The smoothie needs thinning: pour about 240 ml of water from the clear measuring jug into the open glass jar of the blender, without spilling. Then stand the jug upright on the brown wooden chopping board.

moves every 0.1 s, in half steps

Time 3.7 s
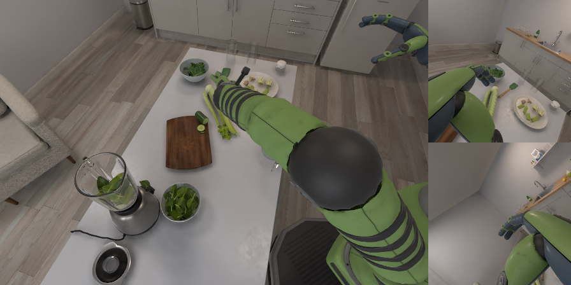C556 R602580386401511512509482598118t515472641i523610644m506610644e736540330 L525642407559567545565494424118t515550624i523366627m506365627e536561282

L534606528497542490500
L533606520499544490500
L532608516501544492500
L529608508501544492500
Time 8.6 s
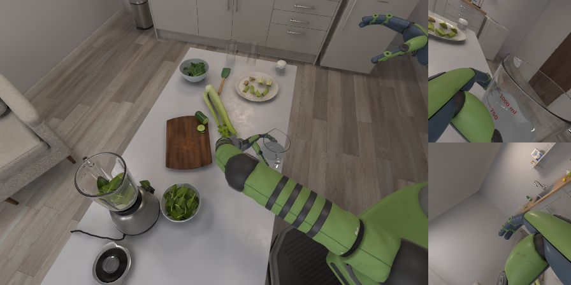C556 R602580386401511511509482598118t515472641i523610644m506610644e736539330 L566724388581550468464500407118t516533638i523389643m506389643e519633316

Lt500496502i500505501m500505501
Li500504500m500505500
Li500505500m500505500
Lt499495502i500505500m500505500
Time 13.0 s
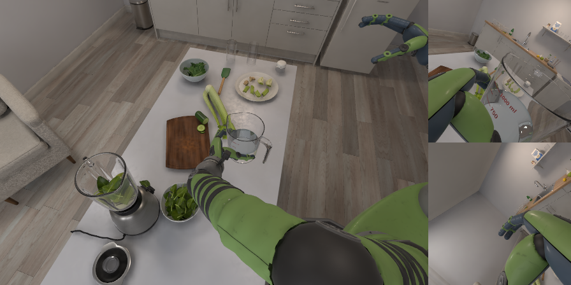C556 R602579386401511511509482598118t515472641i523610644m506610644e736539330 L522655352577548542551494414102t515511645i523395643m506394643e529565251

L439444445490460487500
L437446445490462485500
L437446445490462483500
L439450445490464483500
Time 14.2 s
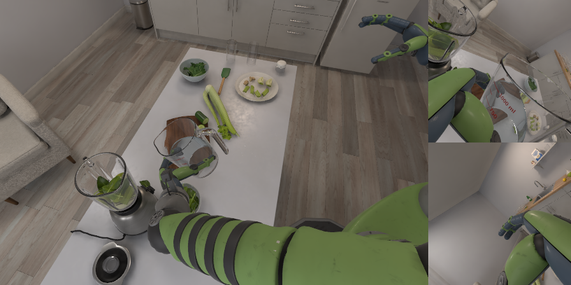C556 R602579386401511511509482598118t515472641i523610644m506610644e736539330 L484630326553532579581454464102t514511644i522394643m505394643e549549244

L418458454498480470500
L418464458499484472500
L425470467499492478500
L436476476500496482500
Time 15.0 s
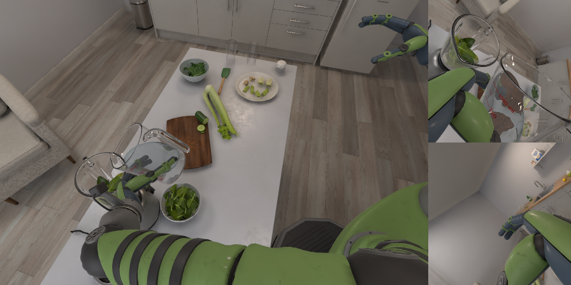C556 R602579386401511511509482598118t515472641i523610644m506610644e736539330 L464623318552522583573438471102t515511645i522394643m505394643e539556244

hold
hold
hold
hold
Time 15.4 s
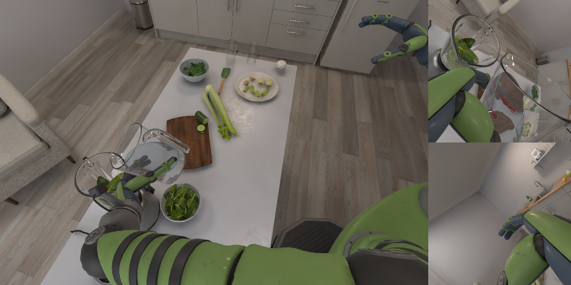C556 R602580386401511511509482598118t515472641i523610644m506610644e736539330 L463623318551522583573438471102t515511645i522394643m505394643e539557244

L504494500
L504492500
hold
hold
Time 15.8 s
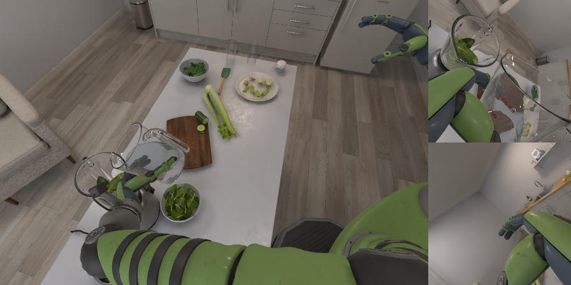C556 R602580386401511511509482598118t515472641i523610644m506610644e736539330 L464622318551522583573438471102t515511645i522394643m505394643e539556244

hold
hold
hold
hold
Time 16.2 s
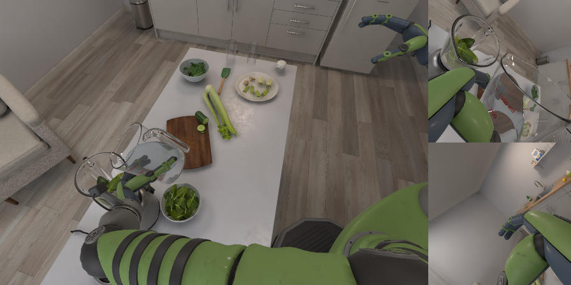C556 R602580386401511511509482598118t515472641i523610644m506610644e736539330 L464622318551522583573438471102t515511645i522394643m505394643e539556244

hold
hold
L500496496500500496500
L494496497501498492500
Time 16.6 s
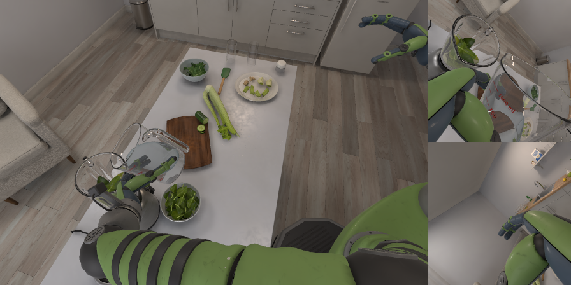C556 R602580386401511511509482598118t515472641i523610644m506610644e736539330 L463622318552521583572437471102t515511645i522394643m505394643e539557244

L485496496500498488500t502477501i499524502m501513501
L481496496500498486500
L481496496500498484500
L484496498500498482500t501474501i500521502m501511500
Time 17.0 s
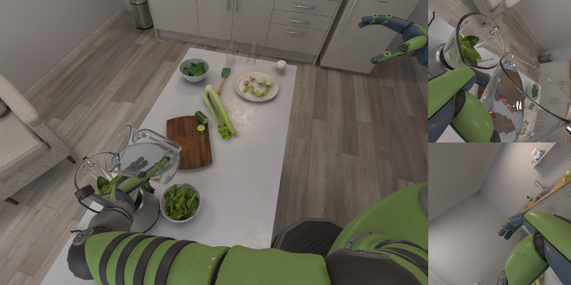C556 R602579386401511511509482598118t515472641i523610644m506610644e736539330 L460623318552516584566430472102t514511645i522394643m505394644e535560244

L488494500500498484500
L496492500500500484500
L502490500500500486500
L504490500500500488500
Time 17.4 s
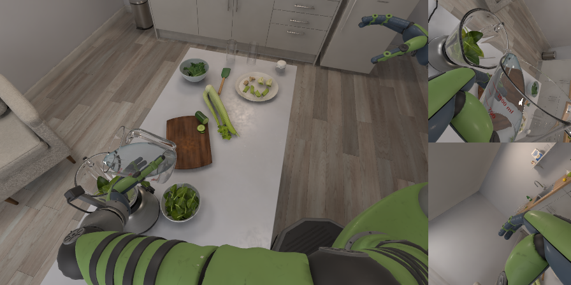C556 R602580386401511511509482598118t515472641i523610644m506610644e736539330 L458622318553511584559424472102t512509645i523393643m506393643e532562245

L502492500501500490500
L502494500501500490500
L502494500501500490500
L502494498501500490500
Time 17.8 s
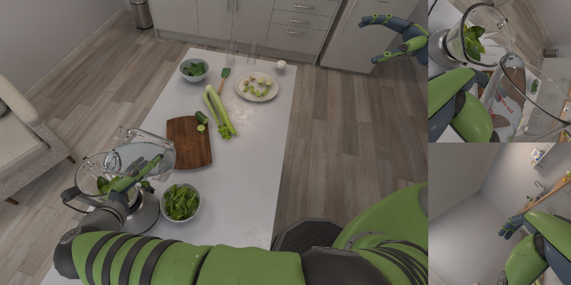C556 R602580386401511511509482598118t515472641i523610644m506610644e736539330 L458621318554507584553420472102t512509645i523393643m506392643e531564245

L502494498501500490500
L502496498501500490500
L502496500501500492500
L502496500501500492500
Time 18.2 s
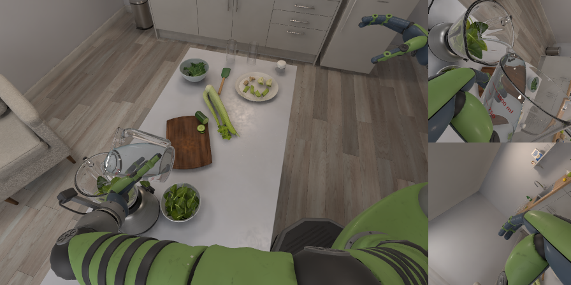C556 R602580386401511511509482598118t515472641i523610644m506610644e736539330 L458621318554503584548417472102t512509645i523393643m506392643e529565245

L502494500501500492500
L502494498499500492500
L502494498499500494500
L502496498499500494500
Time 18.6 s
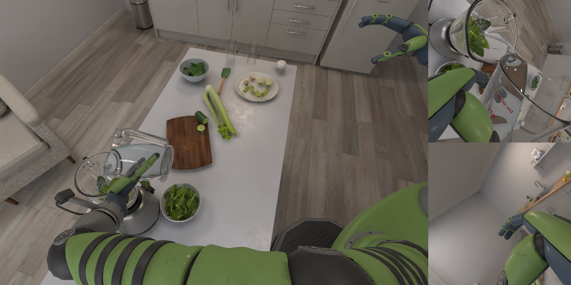C556 R602580386401511511509482598118t515472641i523610644m506610644e736539330 L457621318555501584544414472102t513509645i523393643m506392643e528566246

L502496500501500494500
L502498500501500494500
L504496500501500496500
L504496500500500496500
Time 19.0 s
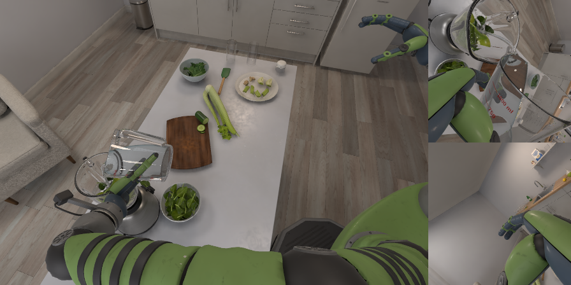C556 R602580386401511511509482598118t515472641i523610644m506610644e736539330 L457621318554498584540413472102t513509645i524393643m506392643e527567246

L504494500500500496500
L502496500500500496500
hold
hold
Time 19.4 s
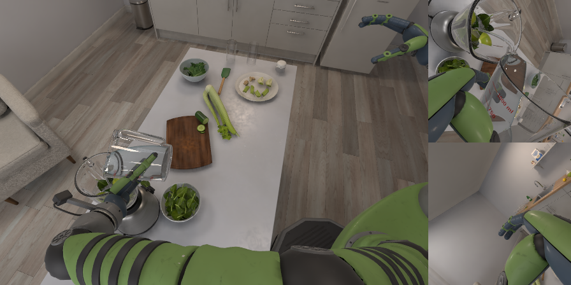C556 R602580386401511511509482598118t515472641i523610644m506610644e736539330 L457621318554497584538412473102t513509645i524393643m506392643e527568246

L504494498502500500500
hold
hold
L504496500
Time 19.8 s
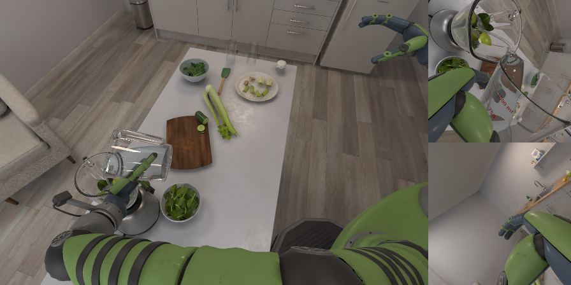C556 R602580386401511511509482598118t515472641i523610644m506610644e736539330 L457621318554496584538412472102t513509645i524393643m506392643e526568246

hold
hold
L504494500499500504500
L504494500499500508500
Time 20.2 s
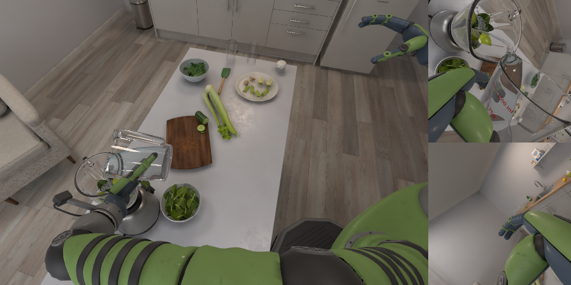C556 R602580386401511511509482598118t515472641i523610644m506610644e736539330 L457621318554497584539412472102t513509645i524393643m506392643e527568246

L506494499500500512500
L506494499500500514500
L508494499500500518500
L506494499501500524500
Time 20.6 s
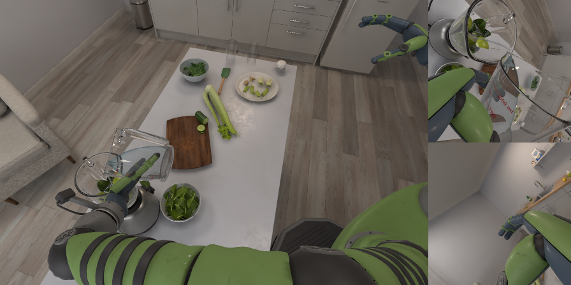C556 R602580386401511511509482598118t515472641i523610644m506610644e736539330 L458621318554503584547416472102t513509645i524393643m506392643e528566246

L508496499501500526500
L506498497499500528500
L506500497499500526500
L506500497499500524500
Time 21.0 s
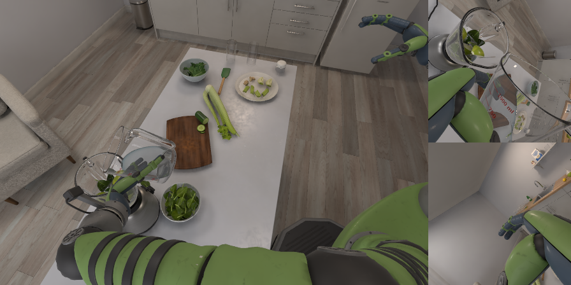C556 R602580386401511511509482598118t515472641i523610644m506610644e736539330 L458622318553512584560425472102t513509645i524393643m506392643e532563245

L510500499500500518500
L514498498500500514500
hold
L508496499500500504500
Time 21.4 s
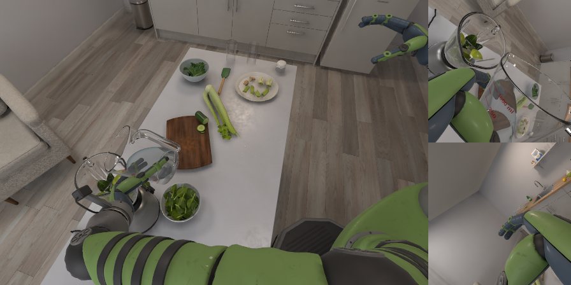C556 R602579386401511511509482598118t515472641i523610644m506610644e736539330 L460622318552516584565429473102t513509645i524393643m506392643e534560244

hold
hold
L504496500
hold
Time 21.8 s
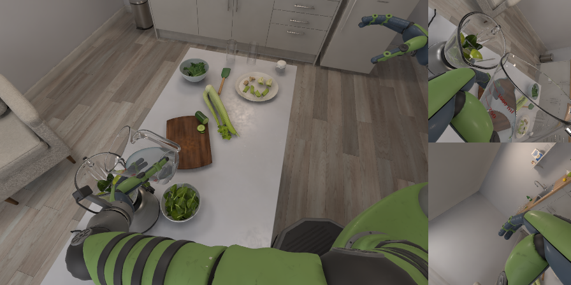C556 R602579386401511511509482598118t515472641i523610644m506610644e736539330 L460623318552516584565430472102t513509645i524393643m506392643e534560244

hold
hold
hold
hold
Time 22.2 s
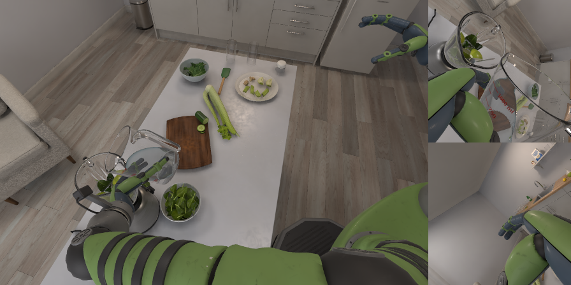C556 R602580386401511511509482598118t515472641i523610644m506610644e736539330 L460623318552516584565430472102t513509645i524393643m506392643e534560244

hold
hold
hold
hold
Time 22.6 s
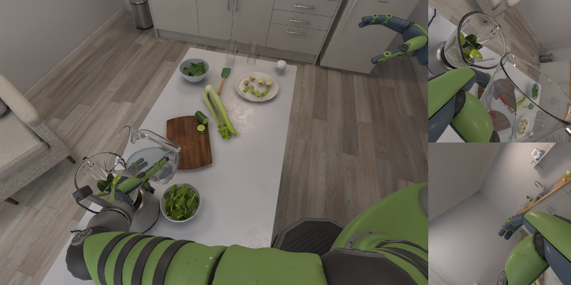C556 R602580386401511511509482598118t515472641i523610644m506610644e736539330 L460623318552516584565430472102t513509645i524393643m506392643e534560244

hold
hold
hold
hold
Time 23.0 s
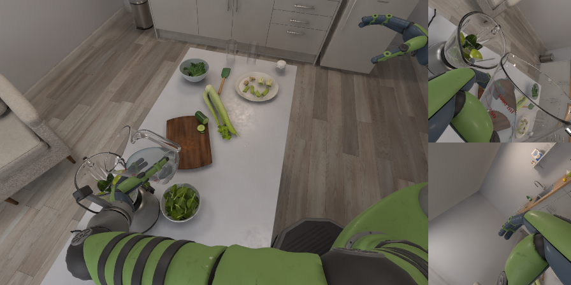C556 R602580386401511511509482598118t515472641i523610644m506610644e736539330 L460623318552516584565430472102t513509645i524393643m506392643e534560244

hold
hold
hold
hold
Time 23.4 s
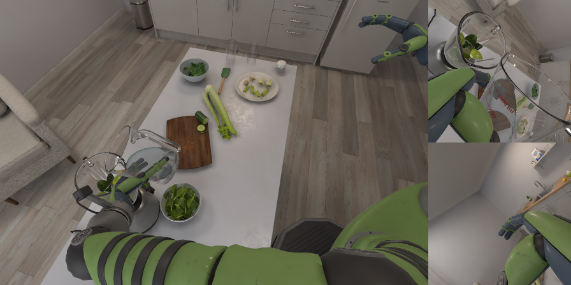C556 R602580386401511511509482598118t515472641i523610644m506610644e736539330 L460623318552516584565430472102t513509645i524393643m506392643e534560244

hold
hold
hold
hold
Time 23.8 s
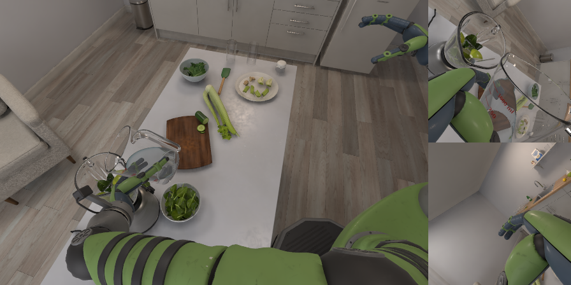C556 R602580386401511511509482598118t515472641i523610644m506610644e736539330 L460623318552516584565430472102t513509645i524393643m506392643e534560244

hold
hold
hold
hold
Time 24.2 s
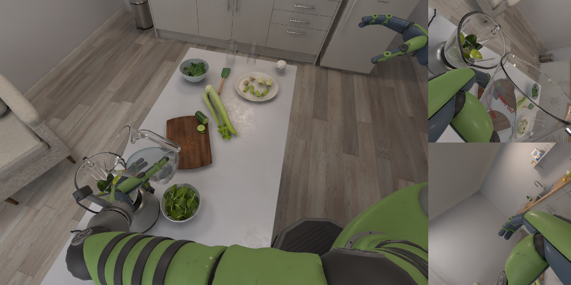C556 R602580386401511511509482598118t515472641i523610644m506610644e736539330 L460623318552516584565430472102t513509645i524393643m506392643e534560244

L500494500501500496500
L496494499501502490500
L490494499502502484500
L490494499503504479500
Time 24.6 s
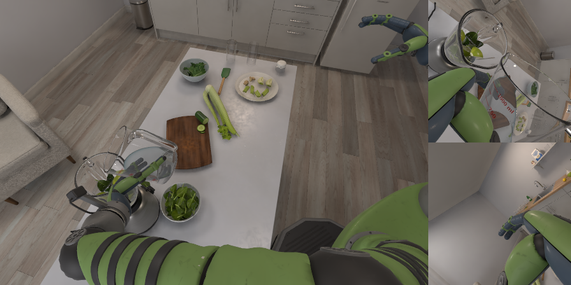C556 R602580386401511511509482598118t515472641i523610644m506610644e736539330 L458622318554511583560425471102t513509645i524393643m506392643e532562245

L492492499503504477500
L496490499503504477500
L502488498501502480500
L506490499502502482500
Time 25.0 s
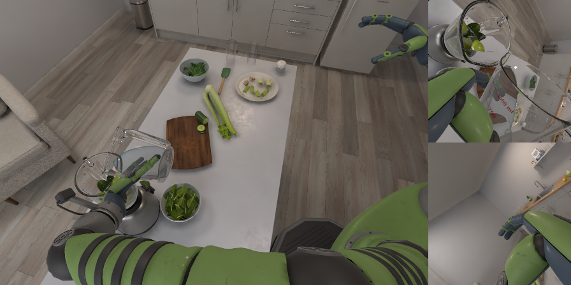C556 R602580386401511511509482598118t515472641i523610644m506610644e736539330 L457621318557502582548418469102t513509645i524393643m506392643e528567245

L506490499502500486500
L504494500500500488500
L502494500501500490500
L502496500501500490500
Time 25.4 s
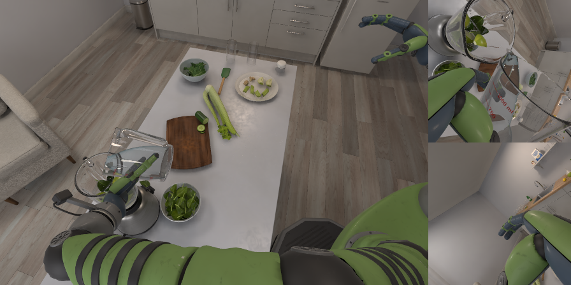C556 R602580386401511511509482598118t515472641i523610644m506610644e736539330 L457620318557497582542415469102t513509645i524393643m506392643e526568246

L500496500501500492500
L502496500501500492500
L502496500
L502496500500500496500
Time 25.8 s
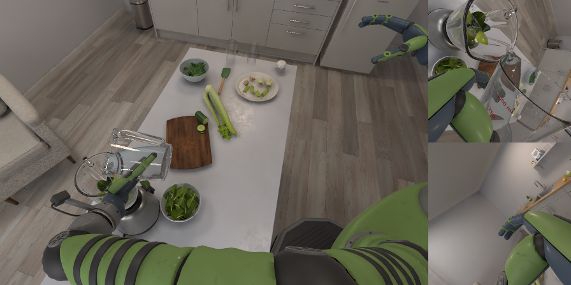C556 R602580386401511511509482598118t515472641i523610644m506610644e736539330 L457620318557494582538413468102t513509645i524393643m506392643e525569246

hold
hold
hold
hold
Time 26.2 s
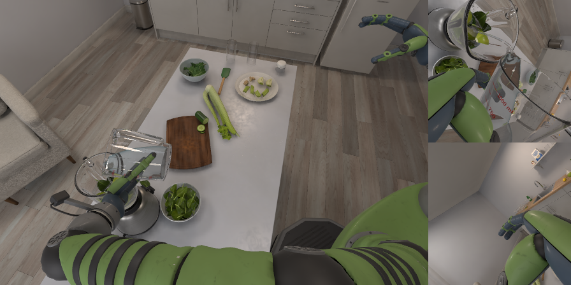C556 R602580386401511511509482598118t515472641i523610644m506610644e736539330 L457620318556494582537412469102t513509645i524393643m506392643e525570246

hold
hold
L504496500500500504500
L504496500501500508500
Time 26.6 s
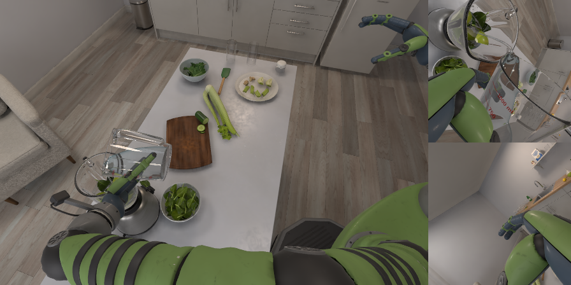C556 R602580386401511511509482598118t515472641i523610644m506610644e736539330 L457620318557495582538413469102t513509645i524393643m506392643e525570246

L506496499501500512500
L506496497500500516500
L510496499500500520500
L514498498499500522500
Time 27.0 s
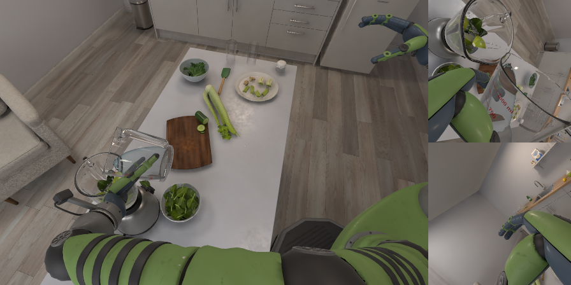C556 R602580386401511511509482598118t515472641i523610644m506610644e736539330 L457620318557500582546417468102t513509645i524393643m506392643e527568246

L528496499499500526500
L540496497499500526500
L548494498499500526500
L546496498499500524500
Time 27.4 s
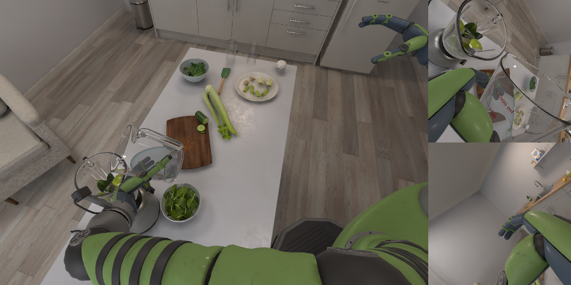C556 R602579386401511511509482598118t515472641i523610644m506610644e736539330 L464621318556510582558425469102t513509645i524393643m506392643e533561244

L538496499500500520500
L528496499500500514500
L518498500
L510496501500502504500
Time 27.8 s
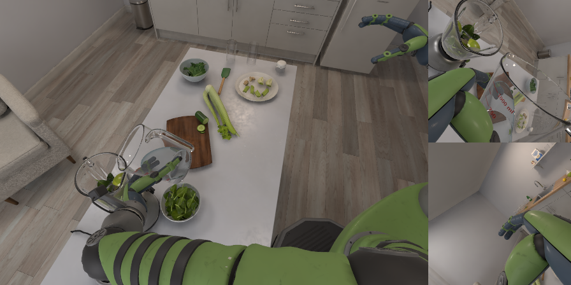C556 R602580386401511511509482598118t515472641i523610644m506610644e736539330 L468621318555514582564430469102t513509645i524393643m506392643e539556244

hold
hold
hold
hold
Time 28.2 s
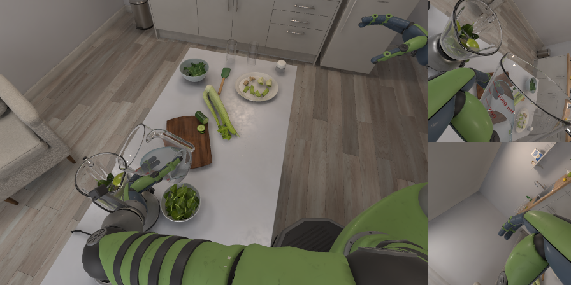C556 R602580386401511511509482598118t515472641i523610644m506610644e736539330 L468621318556514582564430468102t513509645i524393643m506392643e539556244

hold
hold
hold
hold
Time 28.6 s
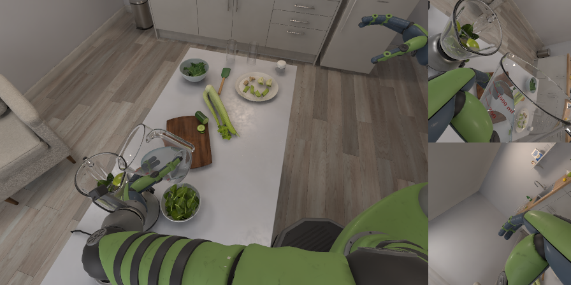C556 R602580386401511511509482598118t515472641i523610644m506610644e736539330 L468621318556514582564430468102t513509645i524393643m506392643e539556244

hold
hold
hold
hold
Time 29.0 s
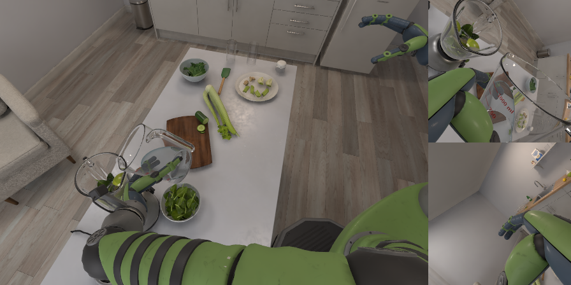C556 R602580386401511511509482598118t515472641i523610644m506610644e736539330 L468621318556514582564430468102t513509645i524393643m506392643e539556244

hold
hold
hold
hold
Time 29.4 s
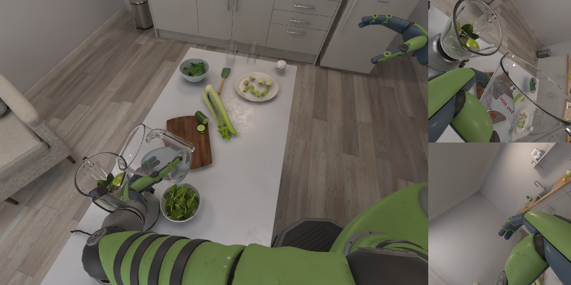C556 R602580386401511511509482598118t515472641i523610644m506610644e736539330 L468621318556514582564430468102t513509645i524393643m506392643e539556244

hold
L514498502500500504500
L525502507501498508500
L532508516500498516500
